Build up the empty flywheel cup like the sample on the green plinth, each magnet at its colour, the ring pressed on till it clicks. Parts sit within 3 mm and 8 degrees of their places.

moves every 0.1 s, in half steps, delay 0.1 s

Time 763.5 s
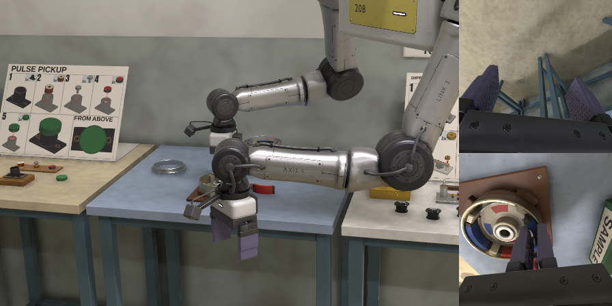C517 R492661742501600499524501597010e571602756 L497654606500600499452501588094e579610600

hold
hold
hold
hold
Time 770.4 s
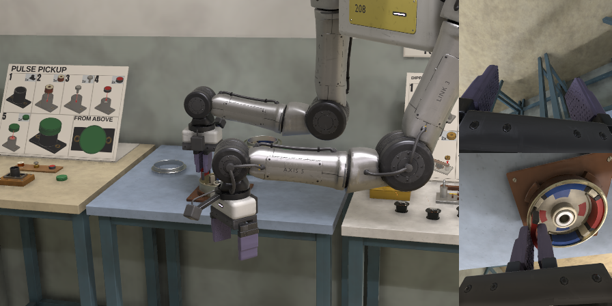C517 R479657733499600500596501473010e557617713 L497654606500600499452501588094e579610600

R498508501
R497510499
R499512498
R500510500
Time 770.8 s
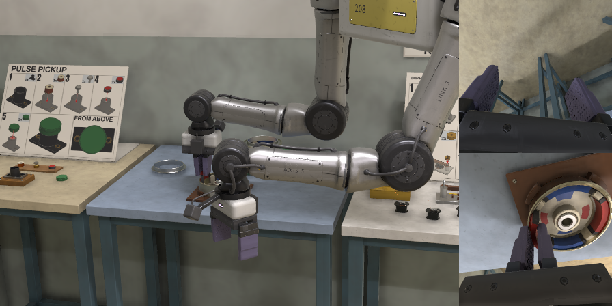C517 R479659733499600500596501473010e557617713 L497654606500600499452501588094e579610600

R500510500
R500508500500500500515
R500504500500500500508
hold
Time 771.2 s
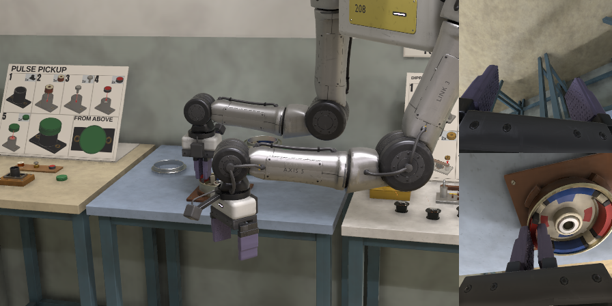C517 R479662733499600500596501473010e557617713 L497654606500600499452501588094e579610600

hold
hold
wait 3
R500488500500500500540
R499480505500500500540
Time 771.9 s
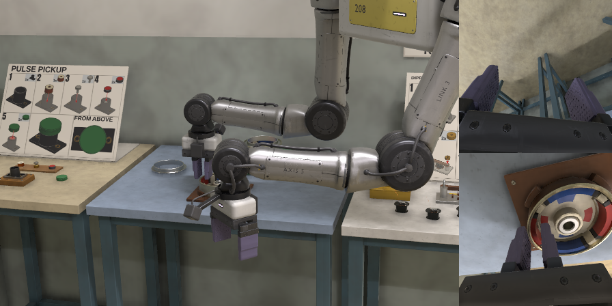C517 R479662733499600500596501473018e557617713 L497654606500600499452501588094e579610600

R487484526500500500540
R472494551500500500540
R456498579500500500540
R446500601500500500540e436482568
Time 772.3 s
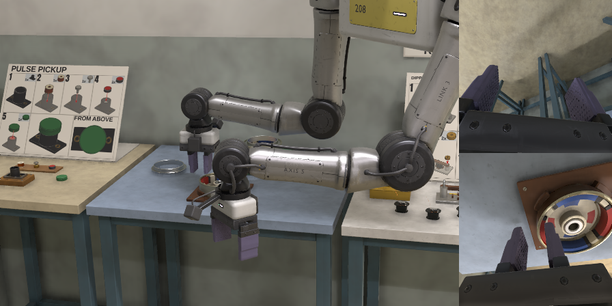C517 R476659739499600500596501473032e554617716 L498654606500600499452501588094e579610600

R442500613500500500540e431474576
R441498616500500500540e425468574
R437498614500500500535
R436498612
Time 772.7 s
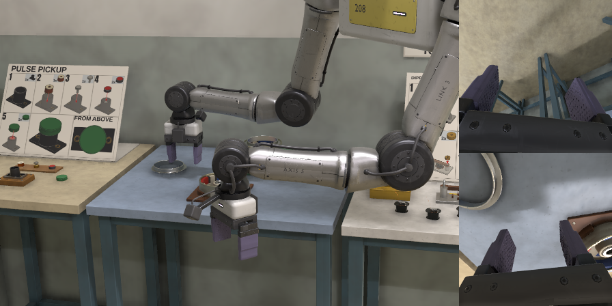C517 R464659763500600500596500473068e539612732 L497654606500600499452501588094e579610600

R448502596
R464506572
R483514538
R495518512
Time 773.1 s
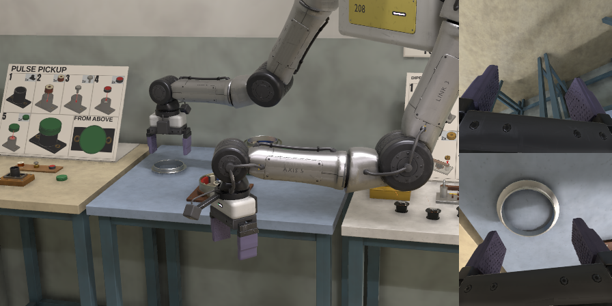C517 R453660784499600499596500472094e522601745 L497654606500600499452501588094e579610600

R500514500
hold
hold
hold
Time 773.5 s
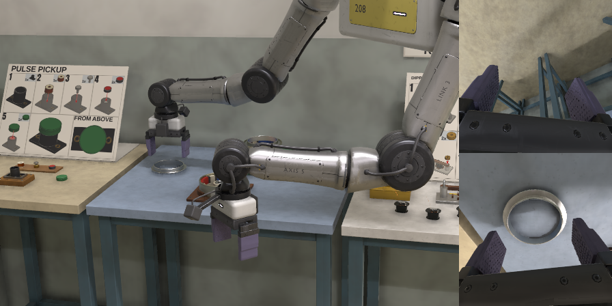C517 R452662786499600500596501473094e521600746 L498654606500600499452501588094e579610600

hold
R499506498
R499514498
R498528497
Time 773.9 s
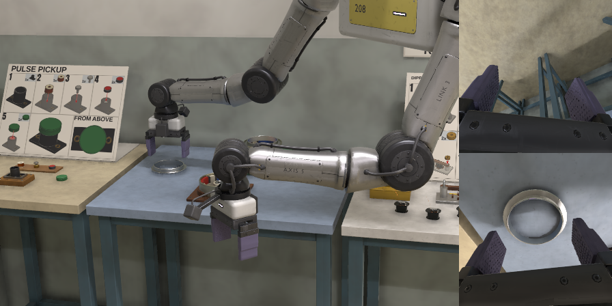C517 R452663786499600500596501473094e520600745 L498654606500600499452501588094e579610600

R498536497
R499530498
R499518498
hold
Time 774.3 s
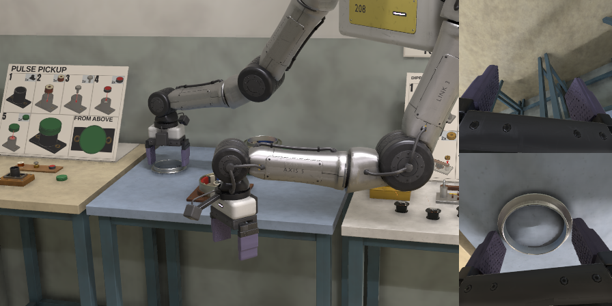C517 R452669785499600500596501472094e518599745 L497654606500600499452501588094e579610600

R500502500
R501500502500500500481
hold
hold
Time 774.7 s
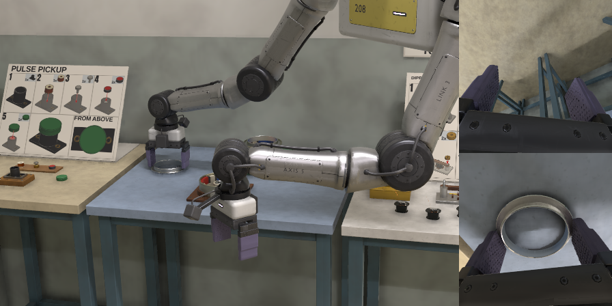C517 R452670785499600500596501473094e517599745 L497654606500600499452501588094e579610600

hold
hold
hold
hold
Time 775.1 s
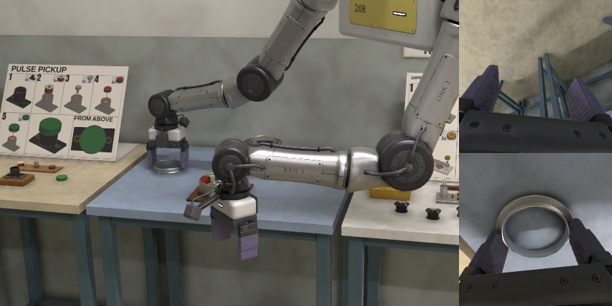C517 R452670785499600500596501473087e517599745 L497654606500600499452501588094e579610600

hold
R506478490
R516456476
R534444452
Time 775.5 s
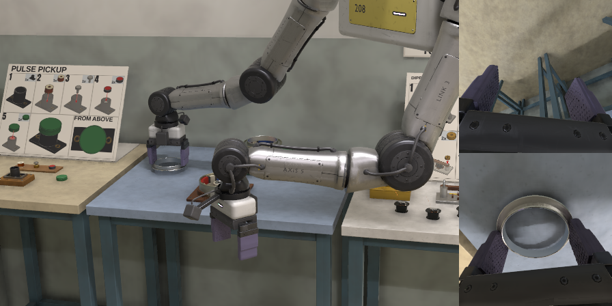C517 R452667784499600500596501473087e519600744 L497654606500600499452501588094e579610600

R549436429
R560448413
R568474402
R573492396e588536441
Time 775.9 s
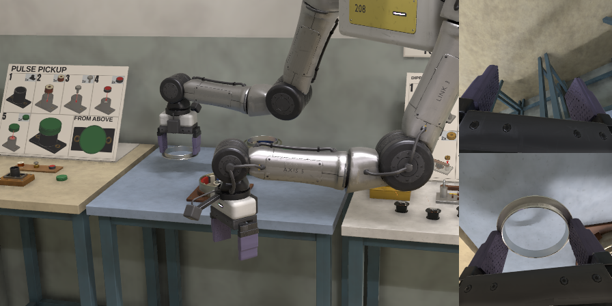C517 R463655768499600500596501473087e535610736 L497654606500600499452501588094e578610600

R577500394
R575502395
R573502392
R565502401
